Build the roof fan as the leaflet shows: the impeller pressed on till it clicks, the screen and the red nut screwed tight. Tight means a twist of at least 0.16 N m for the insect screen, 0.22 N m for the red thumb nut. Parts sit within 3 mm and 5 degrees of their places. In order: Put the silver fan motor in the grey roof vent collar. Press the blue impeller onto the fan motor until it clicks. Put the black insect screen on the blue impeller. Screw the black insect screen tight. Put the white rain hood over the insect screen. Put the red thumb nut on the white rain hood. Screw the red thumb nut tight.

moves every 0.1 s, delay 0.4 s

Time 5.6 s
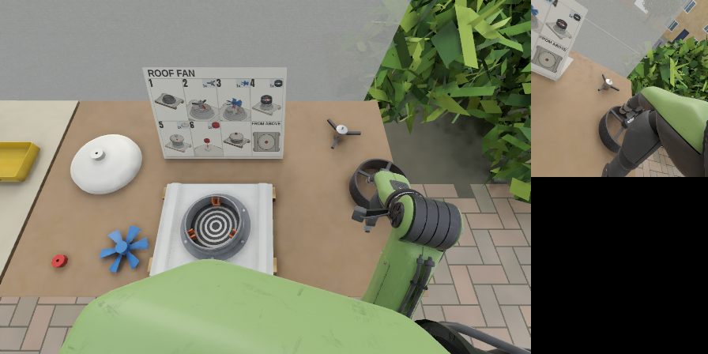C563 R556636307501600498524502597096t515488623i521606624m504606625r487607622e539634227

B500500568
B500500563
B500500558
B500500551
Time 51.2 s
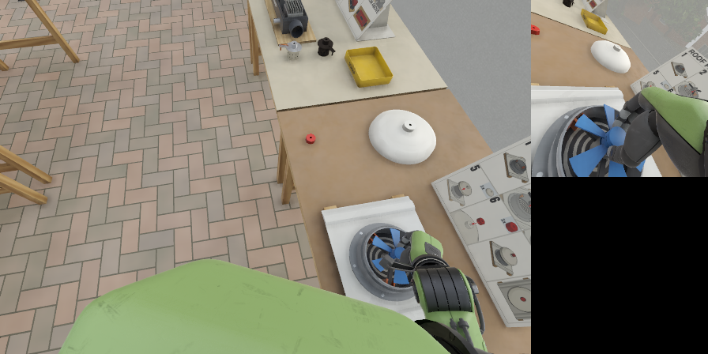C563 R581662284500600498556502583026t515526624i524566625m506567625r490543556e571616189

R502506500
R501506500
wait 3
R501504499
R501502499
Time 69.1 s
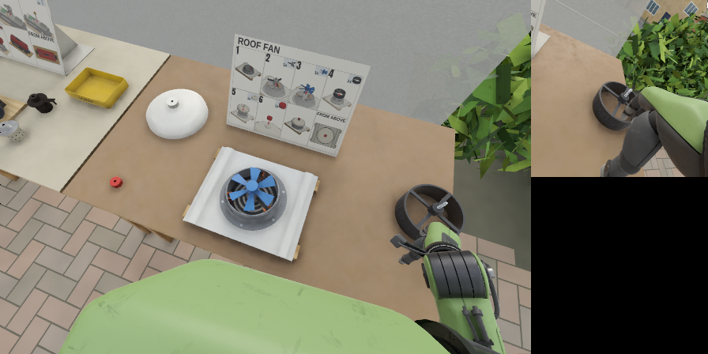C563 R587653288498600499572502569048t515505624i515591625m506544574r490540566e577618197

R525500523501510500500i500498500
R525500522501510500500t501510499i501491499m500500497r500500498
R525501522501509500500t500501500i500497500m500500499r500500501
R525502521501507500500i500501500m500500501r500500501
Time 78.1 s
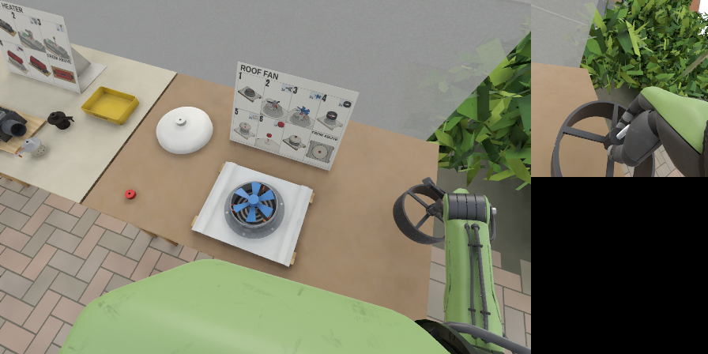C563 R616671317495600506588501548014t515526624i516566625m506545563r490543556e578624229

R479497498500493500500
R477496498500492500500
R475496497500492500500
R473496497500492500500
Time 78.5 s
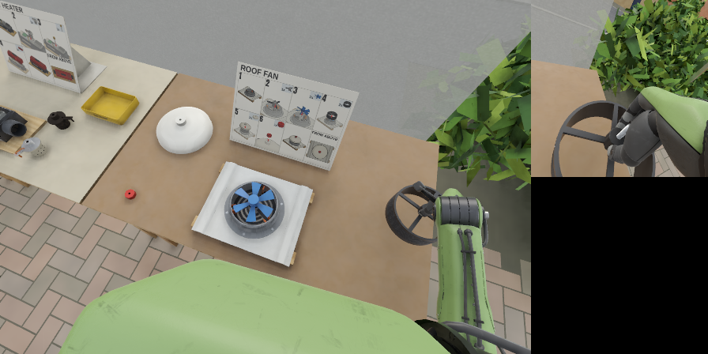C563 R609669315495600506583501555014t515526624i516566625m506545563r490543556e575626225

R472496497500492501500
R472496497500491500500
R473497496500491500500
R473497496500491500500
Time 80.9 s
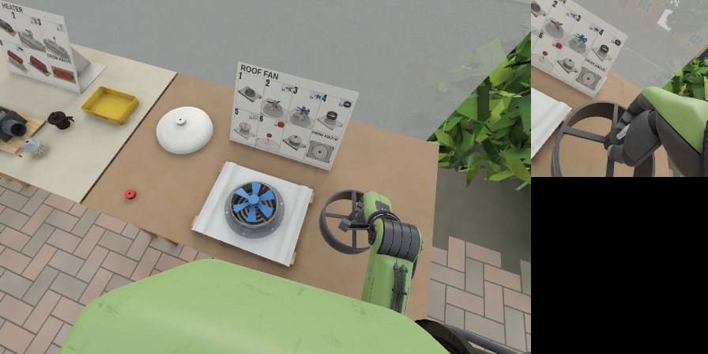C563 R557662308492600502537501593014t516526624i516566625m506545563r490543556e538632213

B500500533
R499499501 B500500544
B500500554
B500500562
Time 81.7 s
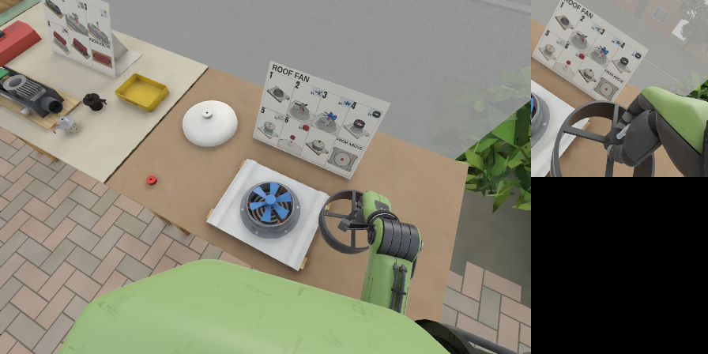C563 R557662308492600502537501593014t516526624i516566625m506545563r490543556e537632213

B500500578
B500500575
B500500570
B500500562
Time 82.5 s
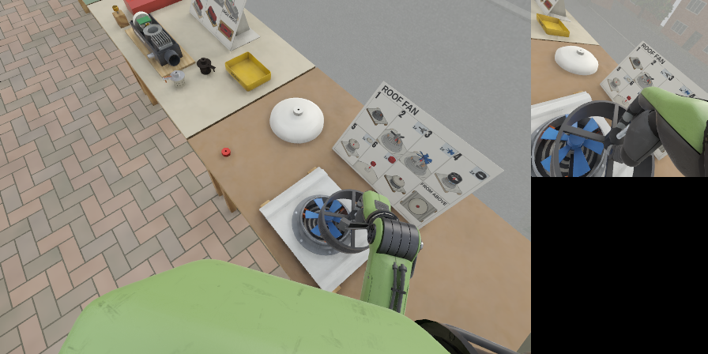C563 R557662308492600502537502593014t516526624i516566625m506545563r490543556e537632213

hold
R501500499
hold
hold
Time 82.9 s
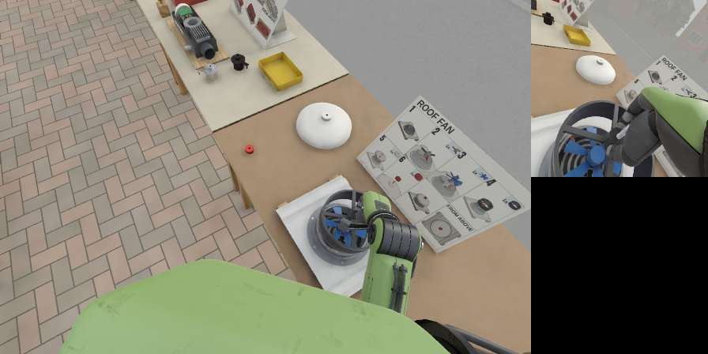C563 R557662308492600502537501593014t516526624i516566625m506545563r490543556e537632213

hold
R499499501
hold
hold
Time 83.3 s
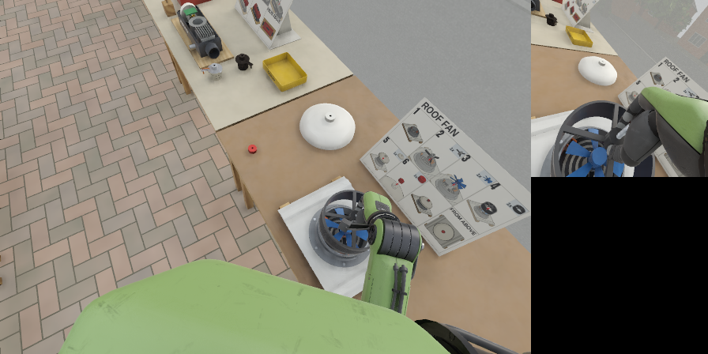C563 R557662308492600502537501593014t516526624i516566625m506545563r490543556e538632213

hold
R501502500
R501505500
R502507499500501500500
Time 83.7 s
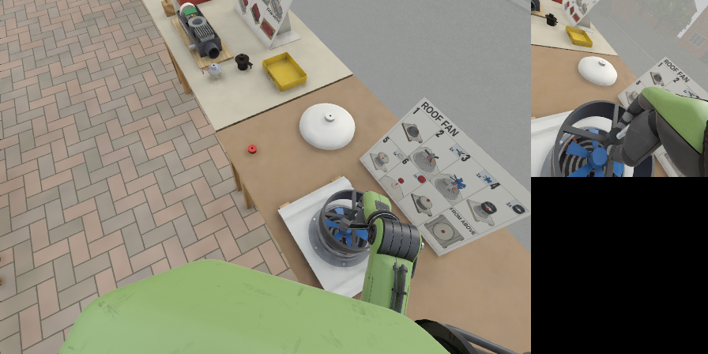C563 R557662308492600502537501593014t516526624i516566625m506545563r490543556e538632213

R502509499
R501510499
R501511500
R501512500
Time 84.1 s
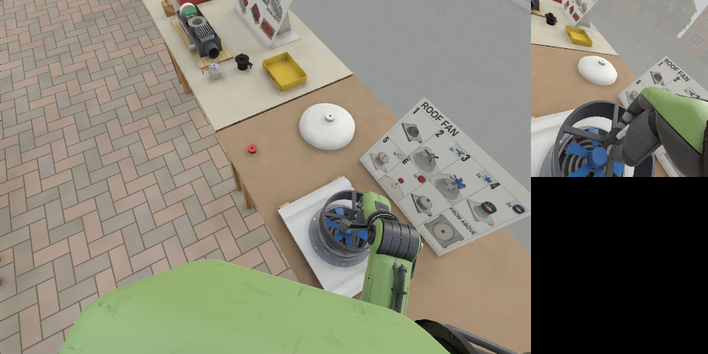C563 R558664308492600502537501593014t516526624i516566625m506545563r490543556e538632213

R501512500
R501511499
R501509499
R501508499
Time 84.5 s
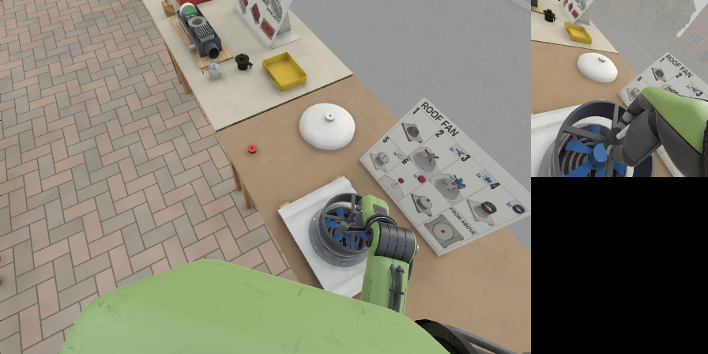C563 R558669308492600502538501593014t516526624i516566625m506545563r490543556e538632212

R500506499
hold
R500501500
hold
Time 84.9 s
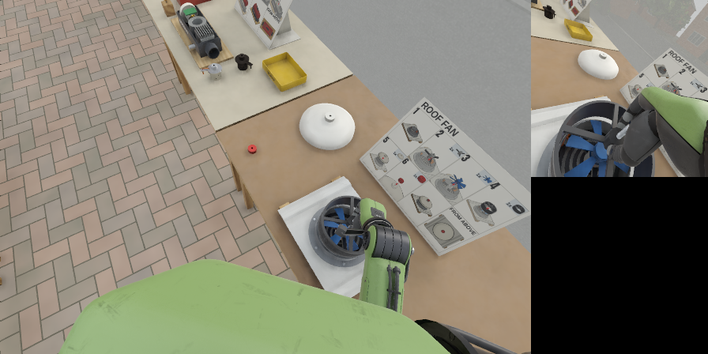C563 R559673308492600502538501593014t516526624i516566625m506545563r490543556e538632211

hold
hold
R499499500
R499500500
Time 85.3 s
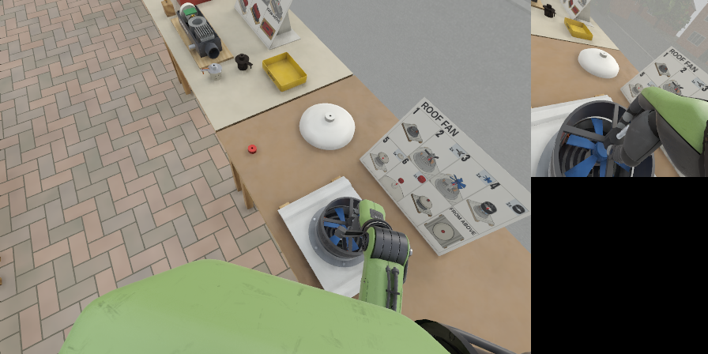C563 R559674307492600502538501593014t516526624i516566625m506545563r490543556e538632211

R499501501
R499502501
hold
R499501500
R499502500
R500502500
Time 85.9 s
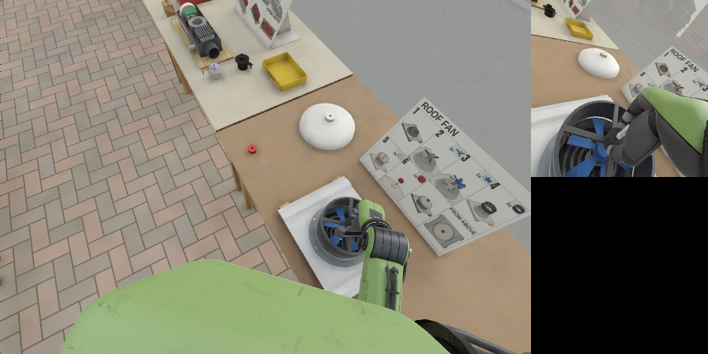C563 R558675308492600502538501593014t516526624i516566625m506545563r490543556e538632211

R500502500
hold
hold
R500500500
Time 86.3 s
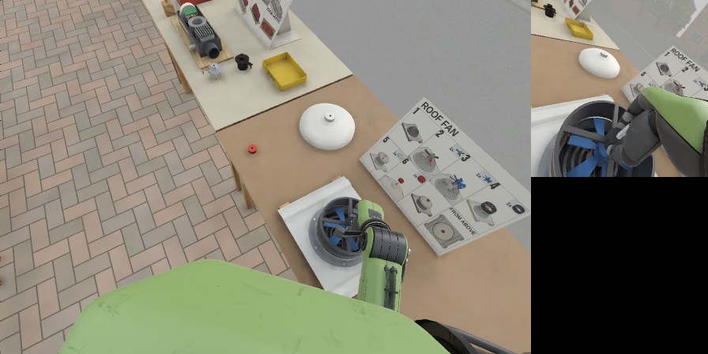C563 R558676308492600502538501593014t516526624i516566625m506545563r490543556e538632211

R500501500t501520494
R499502500
R499502500
hold
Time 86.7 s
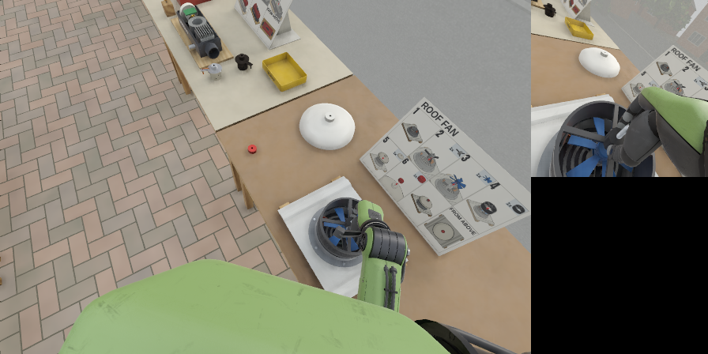C563 R558676308492600502538501593014t516526624i516566625m506545563r490543556e538632211

R500500500
hold
hold
hold
hold
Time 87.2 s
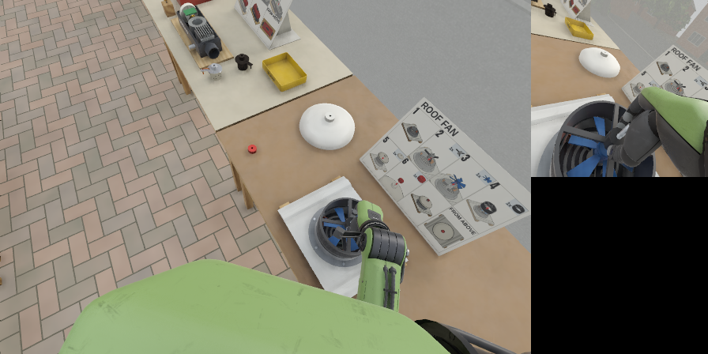C563 R558677308492600502538501593014t516526624i516566625m506545563r490543556e538632211

hold
R499500500t501513497i502488497m500500501r500500501
Rt500499500i500501500m500500502
Rt499495500i500505500m500500503r500499502
Rt495496500i505503500r500499502
Rt488500500i511500500m500500502r500499503
Rt484506500i515494500m500500502
Rt486508500i513492500
Rt495510500i506491499m500500502r500500501
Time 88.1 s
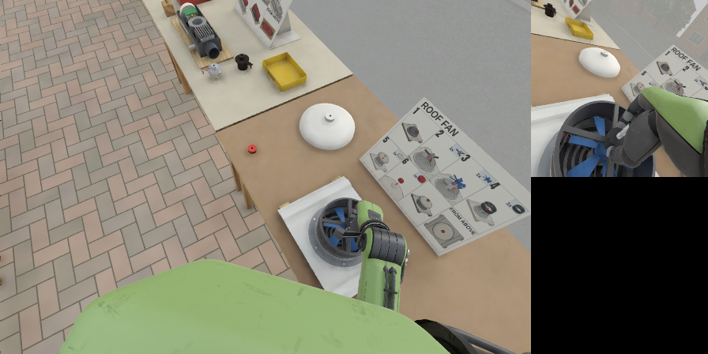C563 R558676308492600502538501593018t515524624i516569625m506545565r490543557e538632211

Rt505512499i497488497r500500501
Rt511515499i491485496
Rt514510499r500500501
Ri493490496m500500501
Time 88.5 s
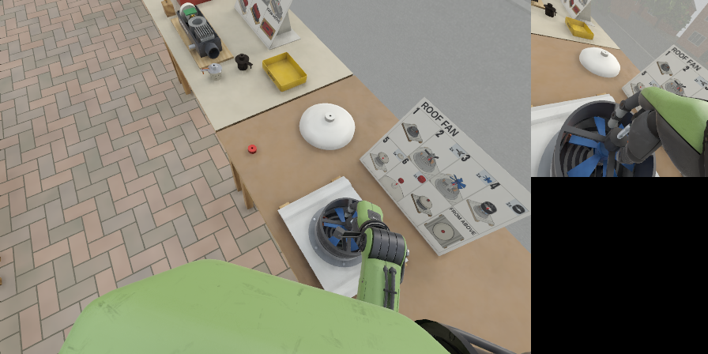C563 R558677308492600502538501593011t498528624i533564626m506545568r490542560e538632211

Rt514510499i493490496
Rt514511497i492490495
Rt515512497i492489495
Rt515513496i492488495
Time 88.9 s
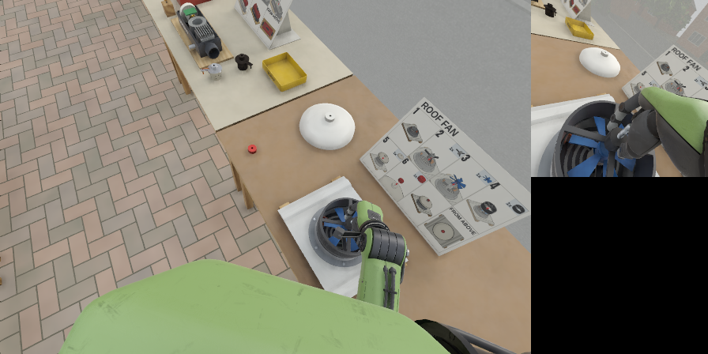C563 R558676308492600502538501593005t501532624i530559625m506545569r490542561e538632211

Rt514515495i493487495
Rt513516495i494486495r500500501
Rt512517494
Rt506501499i497501500
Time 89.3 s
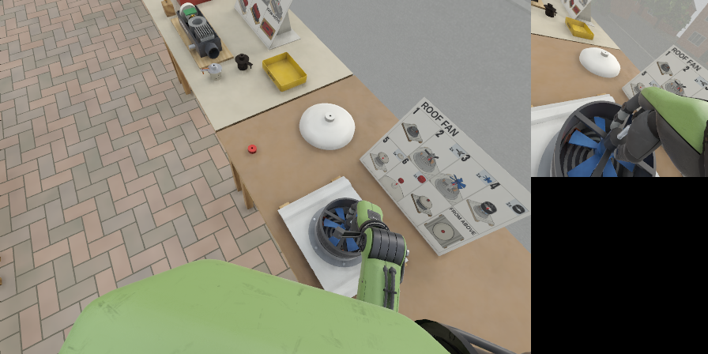C563 R558677308492600502538501593011t507527625i523563625m506545570r490542561e537632211

Rt503499499i498504500
Rt501497499i499505500
Rt498497500i502503500
Rt491499500i509500500
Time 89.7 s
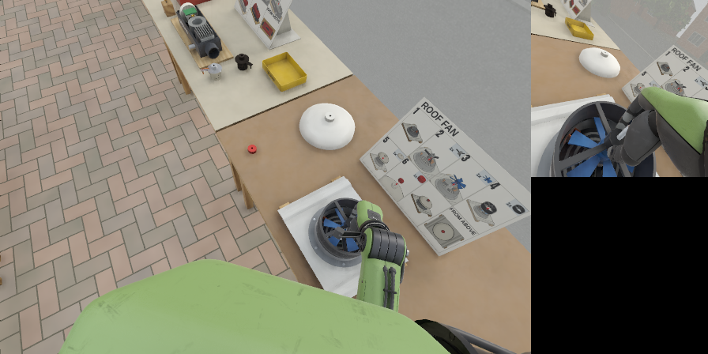C563 R558677308492600502538501593015t516525625i515566625m506545570r490542562e537631211

Rt484504500i515496500
Rt483508500i516492500
Rt490509500i510492499
Rt500511500i500490499
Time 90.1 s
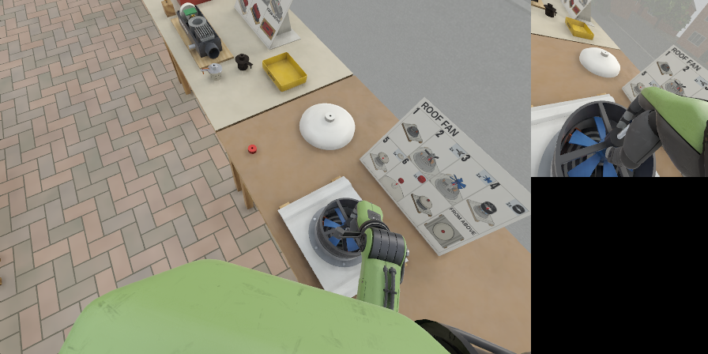C563 R558676308492600502538501593020t514522624i518570625m506545570r490542562e538632211

Rt509514499i493486497
Rt512515498i491485496
Rt513510499i493489496
Rt513510499
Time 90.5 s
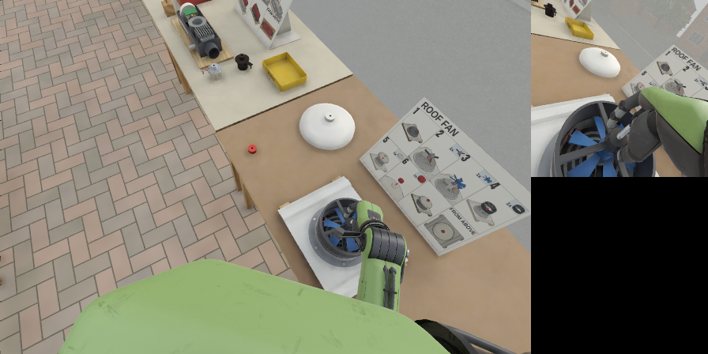C563 R558676308492600502538501593007t499531624i532561625m506545570r490542562e538632211

Rt514510498i493490495
Rt514511497i492489495
Rt515512496i491489495
Rt515514496i492488495
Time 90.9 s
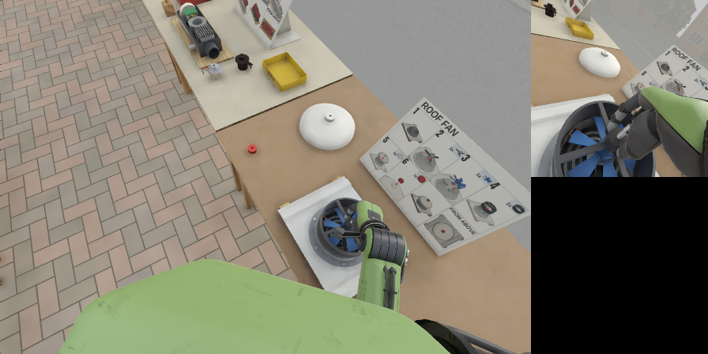C563 R558676308492600502538501593005t501531624i530559625m506545570r490542562e538632211

Rt514516495i494487495
Rt512517495i496486495
hold
Rt503499499i497502500
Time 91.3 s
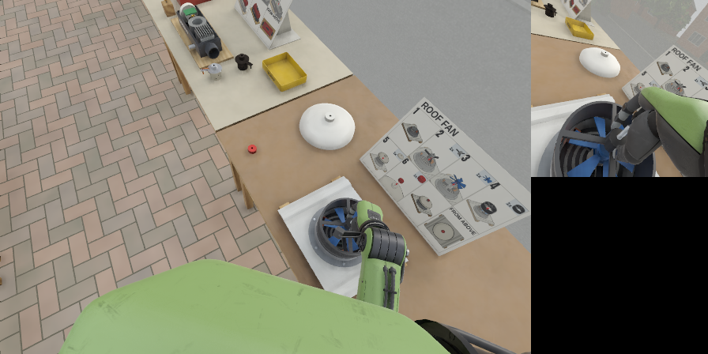C563 R558677308492600502538501593013t509526625i521564626m506545570r490542562e538632211

Rt502496499i499505500
Rt500496499
Rt494498500i506502500
Rt486502500i513498500
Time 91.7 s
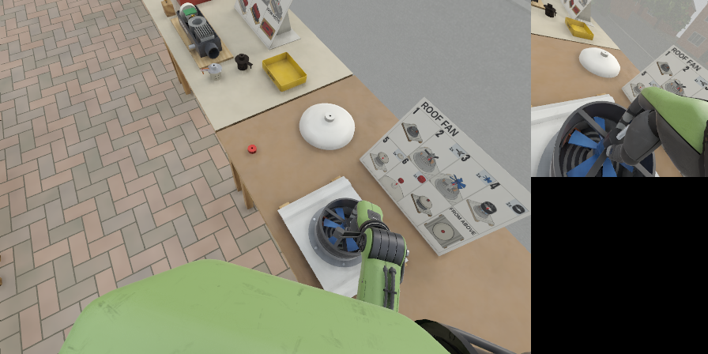C563 R558677308492600502538501593015t517525625i515566625m506545570r490542562e537631211

Rt482507500i517494500
Rt486509500i512492500
Rt496510500i504490499
Rt506513499i495487497
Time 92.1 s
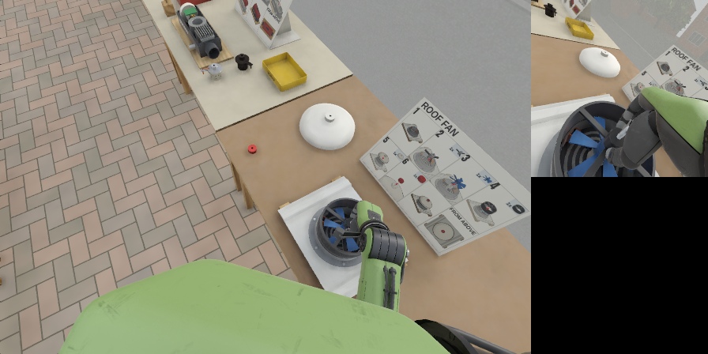C563 R558676308492600502538501593020t511522624i521570625m506545570r490542562e538632211

Rt512515498i492485495
Rt514510499i493489496
hold
R500500501i493489496
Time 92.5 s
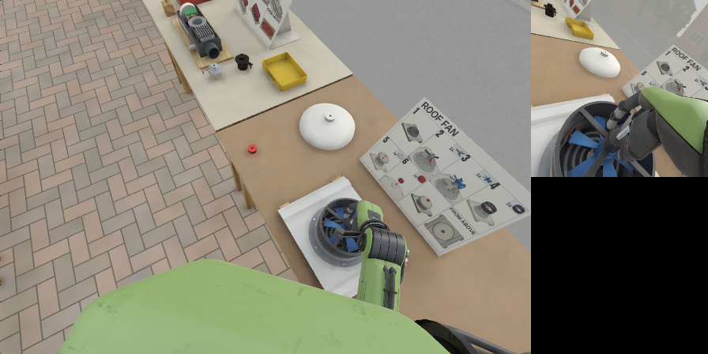C563 R558676308492600502538501593005t499532624i531559625m506545570r490542562e538632211

Rt513510498i493489496
Ri493489496
Rt513512497i493489495
Rt513513497
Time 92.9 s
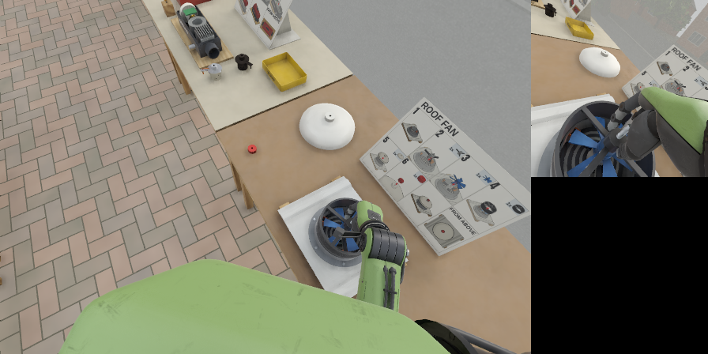C563 R558677308492600502538501593006t502530625i530559625m506545570r490542562e538632211

Rt513514496i495488495
Ri495488495
Rt502501499i498502500
Rt499498500i500504500
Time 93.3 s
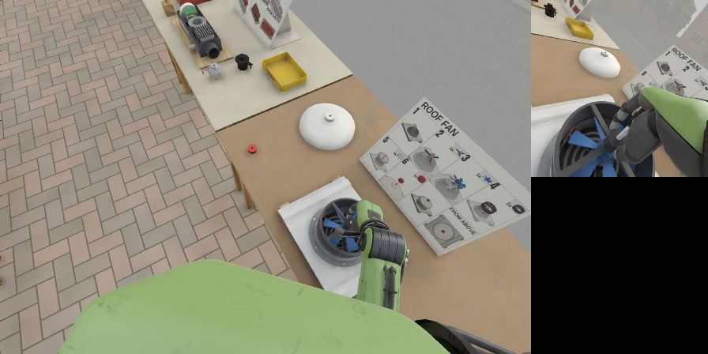C563 R558677308492600502538501593011t506527625i525562625m506545570r490542562e538632211

Rt498497500i502505500
Rt497499500i504502500
R500500500t494502500i506499500
Rt491505500i508495500
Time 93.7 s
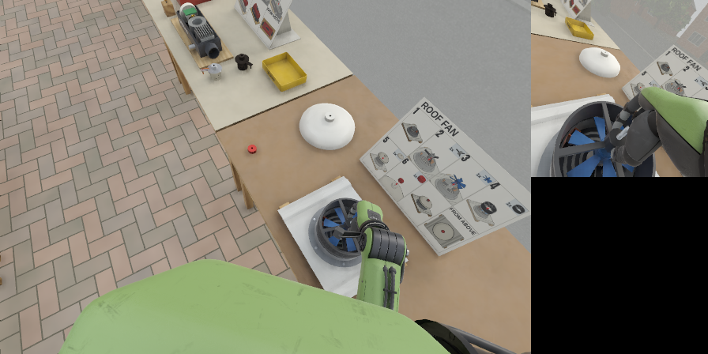C563 R558677308492600502538501593015t508525624i522566625m506545570r490542562e538632211

Rt491506500i507494500
Rt497507500i504493500
Rt505510499i497490498
Rt511514498i492486496
